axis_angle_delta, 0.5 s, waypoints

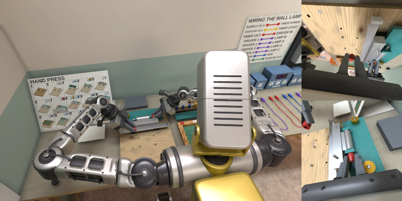R 451 116 62, 0 73 -68, 100 -1 -1, 17. L 346 245 118, -13 -60 -79, 98 -20 -1, 17. Base. Camera -216 230 814, 72 -10 -68, -17 -99 -3

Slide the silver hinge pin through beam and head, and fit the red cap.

right position: 0.0 0.3 0.1; rotation: 0.88 -0.36 -0.32 0.4; gripper: 0.8
left position: 9.2 1.7 -0.4; rotation: -0.01 0.00 1.00 8.6; gripper: 0.9
base: 0.0 0.0 0.0
